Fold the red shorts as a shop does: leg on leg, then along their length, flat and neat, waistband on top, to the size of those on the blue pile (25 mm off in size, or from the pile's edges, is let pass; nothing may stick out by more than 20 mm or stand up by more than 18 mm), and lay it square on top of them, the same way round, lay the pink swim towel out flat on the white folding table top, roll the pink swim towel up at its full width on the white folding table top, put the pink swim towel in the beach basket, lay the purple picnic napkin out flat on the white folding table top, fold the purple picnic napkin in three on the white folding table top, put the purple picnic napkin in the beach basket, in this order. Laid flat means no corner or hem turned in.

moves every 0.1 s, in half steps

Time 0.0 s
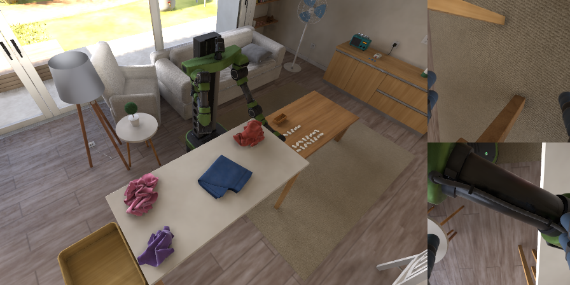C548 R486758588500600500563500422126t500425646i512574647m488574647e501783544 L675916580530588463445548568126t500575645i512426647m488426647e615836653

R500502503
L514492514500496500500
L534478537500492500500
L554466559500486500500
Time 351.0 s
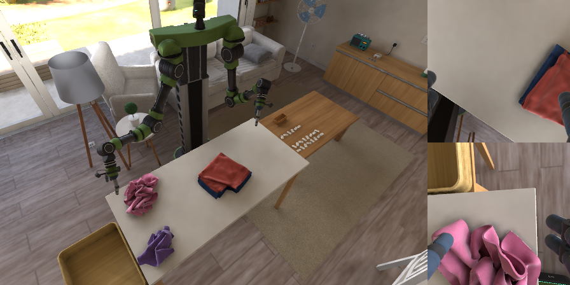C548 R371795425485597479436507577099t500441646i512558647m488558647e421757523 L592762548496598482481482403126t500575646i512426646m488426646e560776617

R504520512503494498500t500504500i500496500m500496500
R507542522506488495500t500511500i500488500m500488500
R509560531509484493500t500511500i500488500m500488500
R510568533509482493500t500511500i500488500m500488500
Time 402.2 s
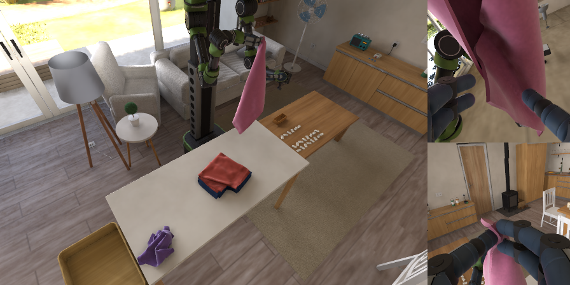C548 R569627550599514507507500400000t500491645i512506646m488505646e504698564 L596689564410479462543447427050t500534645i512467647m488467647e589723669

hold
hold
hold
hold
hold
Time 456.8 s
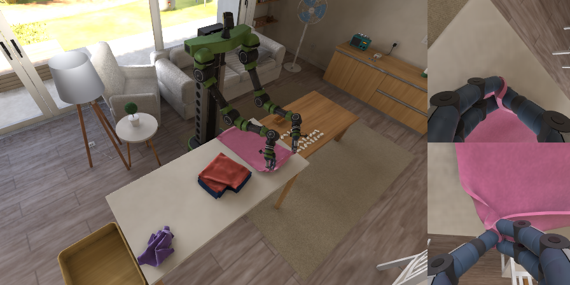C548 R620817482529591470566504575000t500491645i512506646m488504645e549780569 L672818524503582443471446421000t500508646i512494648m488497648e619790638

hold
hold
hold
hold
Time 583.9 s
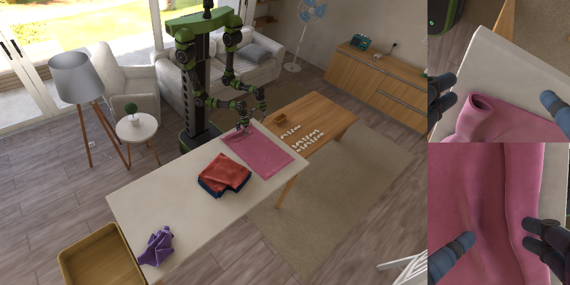C548 R576825576495600508443491582050t500466645i512533647m488533647e496784626 L612827619475593471588509453089t500554646i512447647m488447647e555789707

R483508524528500519500
R483514524525500519500
R488520517518500514500
R495526509
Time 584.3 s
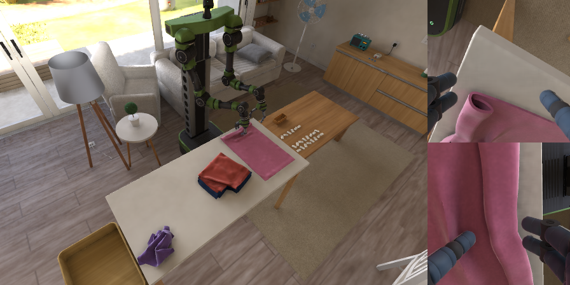C548 R573826580485597521445474579050t500466645i512533647m488533647e499782623 L612827619475593471588509453089t500554646i512447647m488447647e555789707

R498530504
R500530503
R498524504
R496514508
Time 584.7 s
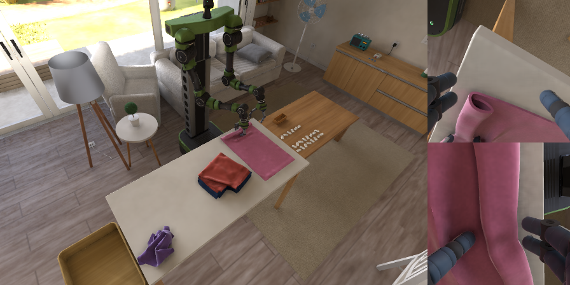C548 R572830581484596523445472579050t500466645i512533647m488533647e499782623 L612827619475593471588509453089t500554646i512447647m488447647e555789707

R496508511
R493508513
R493508513
R493508513
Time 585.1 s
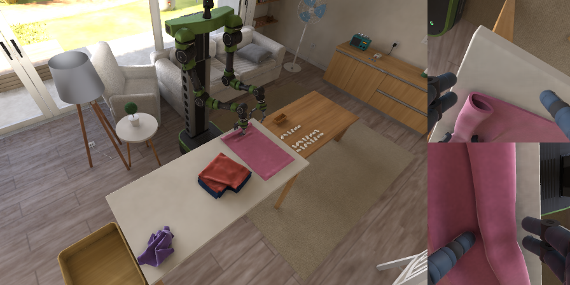C548 R571830583485596522445473579049t500466645i512533647m488533647e497783625 L612827619475593471588509453089t500554646i512447647m488447647e555789707

hold
hold
hold
hold
R498508504
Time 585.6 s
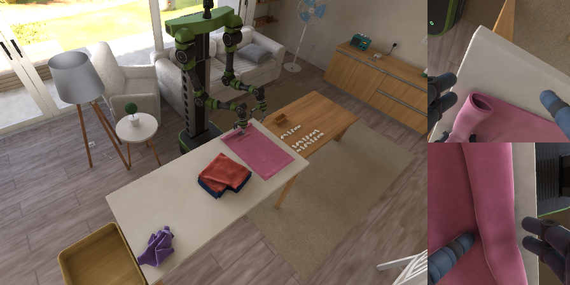C548 R571830584485596522445473579049t500466645i512533647m488533647e496783625 L612827619475593471588509453089t500554646i512447647m488447647e555789707

R496508508
R495508509
R495508509
Rt500499501
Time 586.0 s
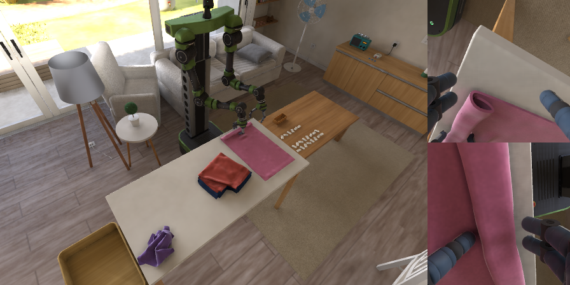C548 R570830585485596522445473579049t500466645i512533647m488533647e495784626 L612827619475593471588509453089t500554646i512447647m488447647e555789707

hold
hold
hold
R501492502 L504492499t500492500i500508500m500508500
R503476500 L504480499t500488500i500512500m500512500
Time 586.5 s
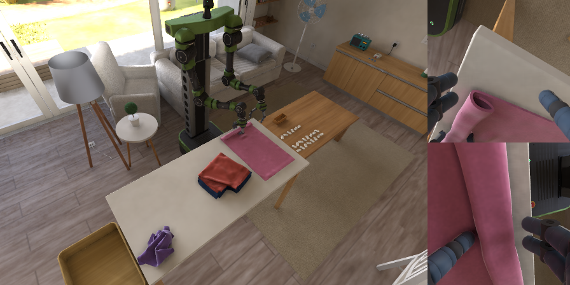C548 R569829585485596522445473579050t500465646i512533647m488533647e495784626 L612826619475593471588509453083t500551646i512450647m488451647e555789707

R504462499 L504470499t500488500i500512500m500512500
R505456496500500500500t500501499 L502468499t500488500i500512500m500512500
R495466491495500497500 L487476487505508496500t500497500i500502500m500502500
R484480482491500495500 L472484471510516490500t500486498i500511499m500511499
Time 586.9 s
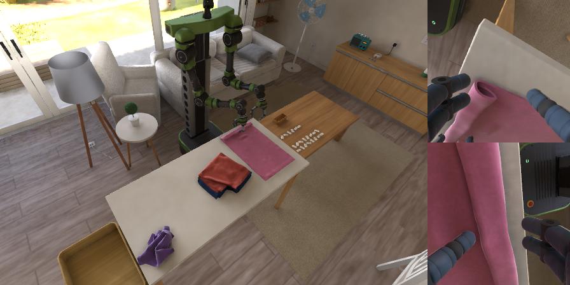C548 R569823584486597521445474579050t500466645i512533647m488533647e495784626 L611821619476593473587508452060t500539646i512461647m488462647e556789707

R473492478485500491500 L458492459513524484500t500495500i500505500m500505500
R469498476484500490500 L452496456514526482500i500505500
R466498476484500490500 L450498456514526482500t500490498i500508499m500508499
R467500475484500490500 L450500456514526482500t500501500i500501500m500501500
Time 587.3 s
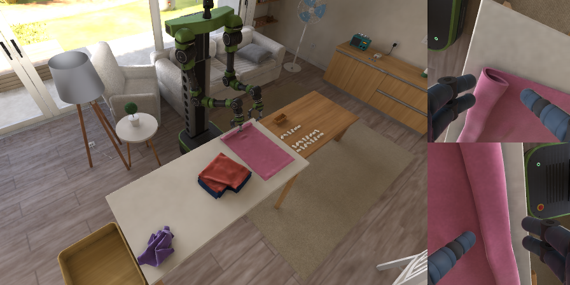C548 R564822580491599513444484581049t500466645i512533647m488533647e489786628 L603820612483597483580504440043t500529645i512470646m488470646e557789704

R467502475485500491500 L450504456512526483500i500499500m500499500
R470504475488500491500 L448508454512528483500
R469506474488500491500 L448512454512528483500
R469506474489500493500 L448514454514528482500
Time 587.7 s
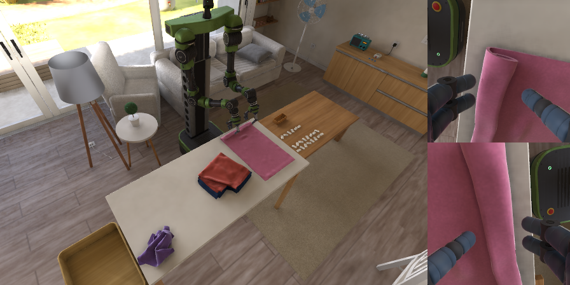C548 R558822576497600506443493582049t500466645i512533647m488533647e482787631 L595821605491599492570501429049t500534645i512467646m488467646e557788701

R471506472489500493500 L448514454514526482500
R472506474489500493500 L451516457512524483500
R481506482 L465512469509518488500
R490506490
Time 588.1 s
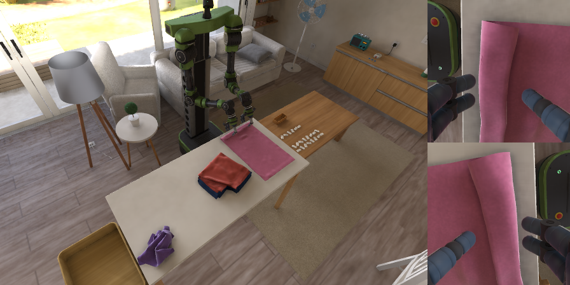C548 R554822572500600501443499582049t500466645i512533647m488533647e477788633 L587822599500600499561500421050t500534645i512467646m488467646e557788696

hold
hold
L503504500
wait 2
R504512499 L504514499
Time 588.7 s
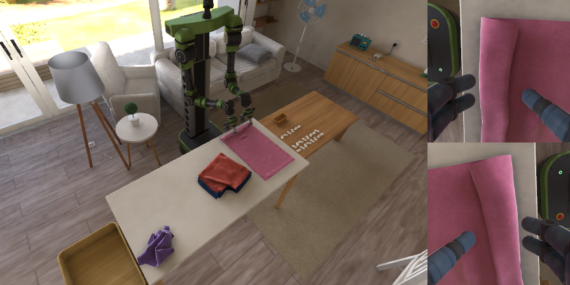C548 R553822572500600500443500582049t500466645i512533647m488533647e476788634 L587822598500600499560500420050t500534645i512467646m488467646e557788696

R506522498 L506524498
R506530498 L508532497
R506534495 L508532497
R511532491 L511532491
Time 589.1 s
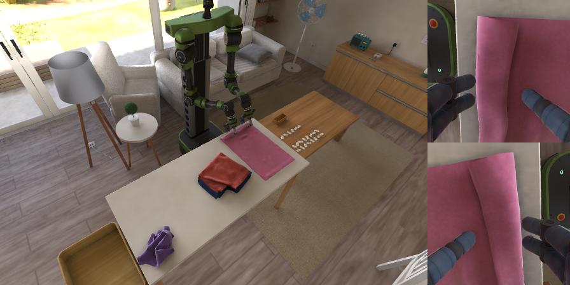C548 R554826571500600501443500582049t500466645i512533647m488533647e476788634 L587826598500600500560500420050t500534645i512467646m488467646e557788696

R514528486 L514528486
R519518482 L518520481
R521508478 L521508478
R521500478 L521500478
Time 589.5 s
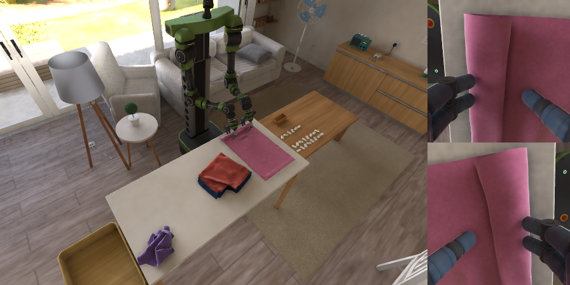C548 R556829569500600501443500582049t500466645i512533647m488533647e478788632 L589829595500600500560500420050t500534645i512467646m488467646e558788693

R521498478 L521498478
R519498480 L519498480
R518500481 L518500481
R516502482 L516500482
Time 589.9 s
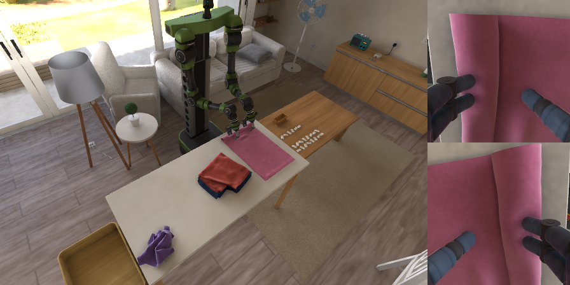C548 R559828565500600501443500582049t500466645i512533647m488533647e482787630 L592828592500600500560500420050t500534645i512467646m488467646e560787690

R516502485 L515502483
R516500485 L516502482
R516502485 L518502484
R518502481 L519502480
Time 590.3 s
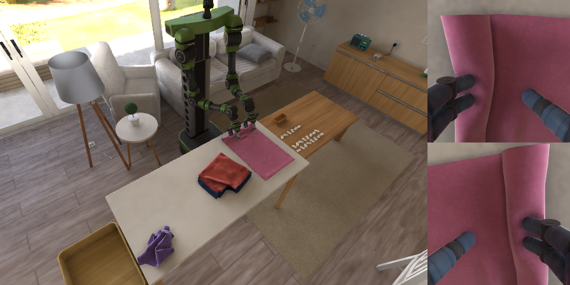C548 R561828563500600501443500582050t500466645i512533647m488533647e484787628 L594828589500600500560500420050t500534645i512467646m488467646e561786687

R523502477 L521502478
R523502474 L523502474
R521504475 L524504476
R516502482 L519504482
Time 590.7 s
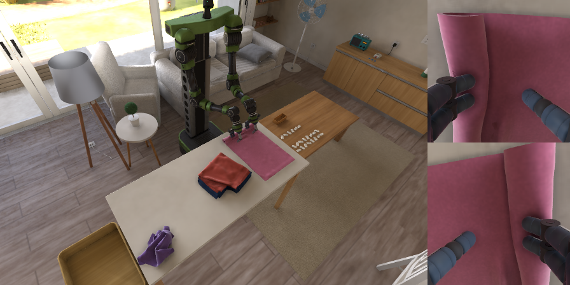C548 R564827559500600501443500582050t500466645i512533647m488533647e488786625 L597828585500600499560500420050t500534645i512467646m488467646e563785683

R510504490
hold
hold
hold
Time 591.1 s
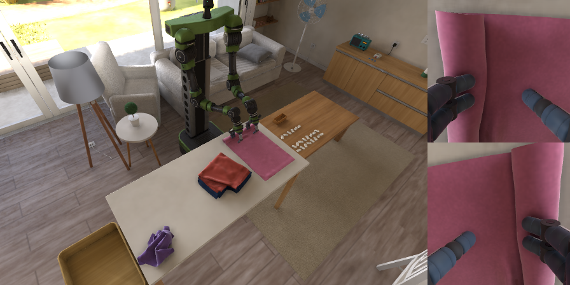C548 R565827558500600501443500582050t500466645i512533647m488533647e489785624 L598828584500600500560500420050t500534645i512467646m488467646e563784681

R503488500 L500488503
R500474503 L495474509
R491472515 L486470521
R481480528 L476480531
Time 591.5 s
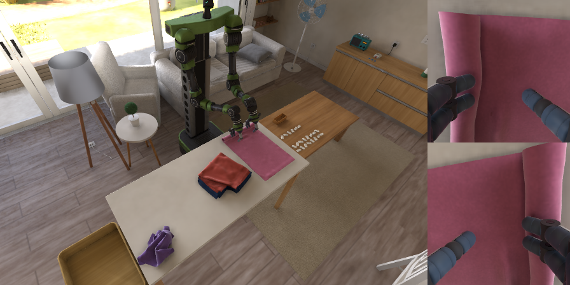C548 R564824559500600500443500582050t500466645i512533647m488533647e488785624 L597824586500600499560499420050t500534645i512467646m488467646e563785682

R473490539 L471490541
R471496541 L471496541
R481500530 L478500530
R490502516 L490502516
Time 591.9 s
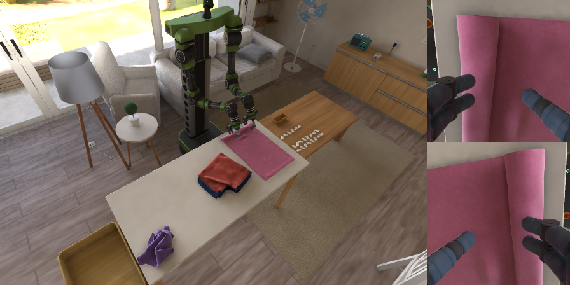C548 R559822565501600500443500582050t500466645i512533647m488533647e483787628 L592823592500600499560499420050t500534645i512467646m488467646e560786688

hold
R501504502
hold
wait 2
R486504518509500508500t500504500i500496500m500496500 L490502516512500509500t500496500i500504500m500504500
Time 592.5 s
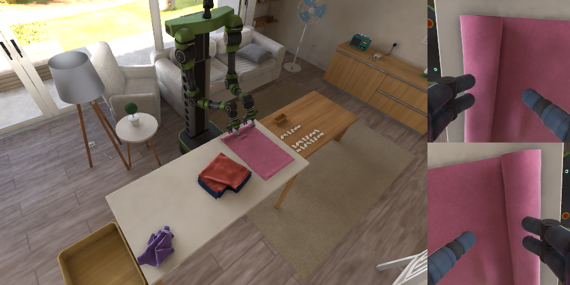C548 R559822565500600501443500582050t500466645i512533647m488533647e483787629 L592823592500600499560500420050t500534645i512467646m488467646e560787689

R471502538520500515500t500512500i500488500m500488500 L475502533521500517500t500488500i500512500m500512500
R458502553530500522500i500488500m500488500 L463502547530500522500
R455500559534500524500t500511500i500489500m500489500 L461502554533500525500t500489500i500512500m500512500
R456502560535500526500t500508498i500494498m500494498 L459502555533500525500t500493498i500506499m500506499
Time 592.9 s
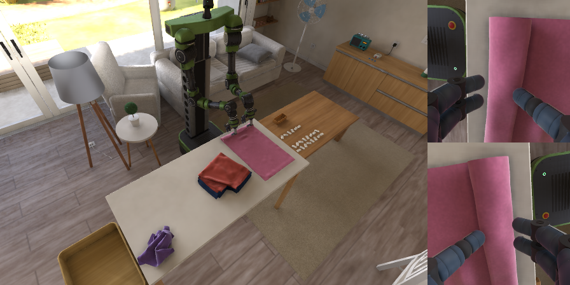C548 R553822572491599513444484581027t500477645i512522647m488522647e483787629 L586822599490599512559516421028t500523645i512478646m488478646e560786688

R457504559535500526500t500502500i500497500m500497500 L461504554534500527500t500498500i500502500m500502500
R466510547535500526500t500507498i500494499m500494499 L468510543534500527500t500494498i500505499m500505499
R476518531535500526500t500516494i500487496m500487496 L479518532537500527500t500485494i500512496m500512496
R485524520535500526500t500502500i500499500m500498500 L488524520537500527500t500498500i500502500m500502500
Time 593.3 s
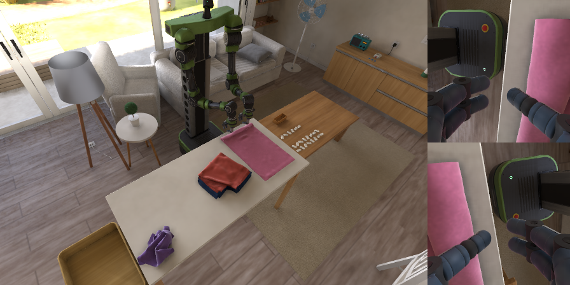C548 R546823580480593530447464577017t500483644i512517646m488517646e484787627 L580823606478593528556535425018t500518644i512482646m488482646e561786685

R491526512534500524500t500495502i500503501m500503501 L491528515535502526500t500493498i500507498m500507498
R495526509526500517500t500490504 L495526509525502519500t500509504i500494502m500494502
R498526504 L498526507513500510500i500495502m500495502
R501526502 L500528503
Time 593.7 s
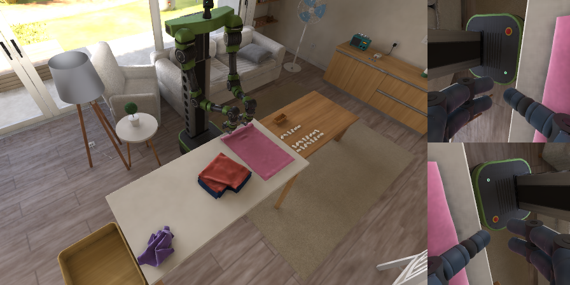C548 R544827583469583546452444568018t500482645i512517646m488517646e489785623 L578827609467583544550556433014t500516644i512485645m488485645e564784679

R503526500 L503528500
R503520500 L504522499
hold
hold
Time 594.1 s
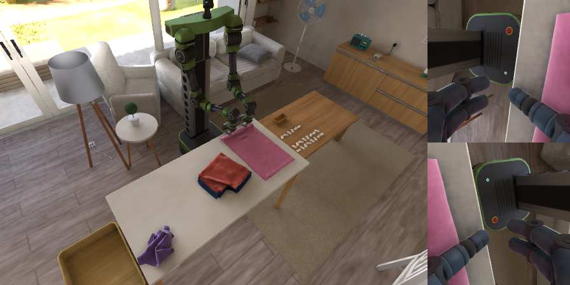C548 R544829583468583546452444568019t500481645i512517646m488517646e489785623 L578830609466583545550556434020t500519645i512482647m488482647e564784679

hold
hold
R511502491 L508500491
R518500484 L515498483
R523498477 L520498477
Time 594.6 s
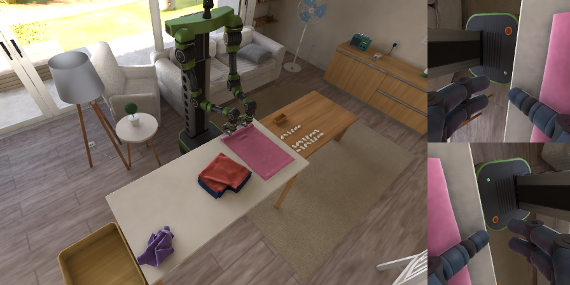C548 R545829582468583546452444568019t500481645i512517646m488517646e490785623 L579830608466583544550556434020t500519645i512482647m488482647e564783678

R523498474 L523498474
R523496474 L523498474
R523496474 L523496474
R523496474 L524498476
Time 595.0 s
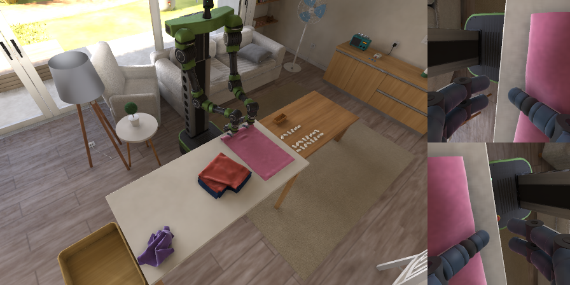C548 R548828578468583546452444568019t500481645i512517646m488517646e493783619 L582829604466583545550556434020t500519645i512482647m488482647e566781674

R523496474 L524498476
R523496474 L524496476
R523496474 L524496476
R523496474 L523496474
